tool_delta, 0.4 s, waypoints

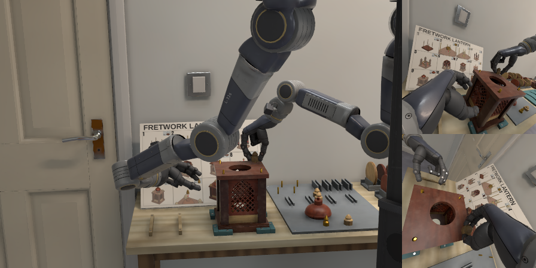R 157 395 1469, 1 100 0, -85 0 53, 17, tips 15 29 124, 24 61 125, 5 62 125, -10 43 56, -22 42 51. L -26 437 1368, 86 49 14, 3 22 -98, 51, tips 15 -14 125, 24 -80 126, 6 -80 126, -10 -40 66, -21 -39 59. Base. Camera 581, -1 21 98, 100 3 0

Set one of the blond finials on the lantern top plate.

R500500500500500514485t502520494i498489497m500490496r500500500l501499501 L500499500500500500501t500500500i500500500m500500500r500500500l500500500 B500500500
